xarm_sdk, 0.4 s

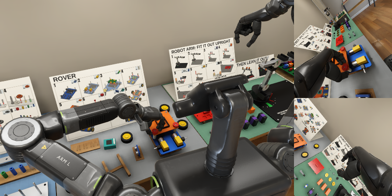R 461 -350 409, 0 0 -100, 91 42 0, 17, tips 15 24 124, 15 69 126, 7 44 74, -10 40 66, -21 40 59. L 380 44 102, 2 -10 -99, -25 96 -10, 29, tips 16 -25 124, 24 -69 125, 7 -69 126, -10 -40 66, -21 -39 59. Base. Camera -156 249 758, 73 -23 -64, -30 -95 0
right.set_servo_cartesian([460.7, -350.4, 409.0, 180.0, -0.2, 114.9])
right.set_gripper_position(153)
right.move_thumb(15.4, 24.2, 124.1)
right.move_index(15.5, 69.4, 125.7)
right.move_middle(6.5, 43.6, 73.8)
right.move_ring(-9.8, 40.0, 65.8)
right.move_little(-21.0, 39.6, 59.4)
left.set_servo_cartesian([380.2, 44.4, 102.4, -174.1, -0.6, -165.3])
left.set_gripper_position(257)
left.move_thumb(15.6, -24.9, 124.2)
left.move_index(23.7, -69.0, 125.4)
left.move_middle(6.5, -69.0, 125.5)
left.move_ring(-9.7, -40.2, 65.6)
left.move_little(-21.0, -39.4, 59.2)
base.move(0.0, 0.0, 0.0)

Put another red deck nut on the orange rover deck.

right.set_servo_cartesian([460.9, -350.5, 409.1, 180.0, -0.2, 114.9])
right.set_gripper_position(159)
right.move_thumb(15.8, 23.8, 124.7)
right.move_index(15.3, 68.4, 125.4)
right.move_middle(6.5, 43.7, 73.8)
right.move_ring(-9.9, 40.1, 65.8)
right.move_little(-21.0, 39.2, 60.0)
left.set_servo_cartesian([379.7, 44.0, 117.9, -174.1, -0.6, -165.3])
left.move_thumb(15.4, -25.0, 124.2)
left.move_index(23.7, -69.2, 125.5)
left.move_ring(-9.8, -39.9, 65.1)
left.move_little(-20.7, -39.3, 58.6)
base.move(0.1, 0.1, 0.0)
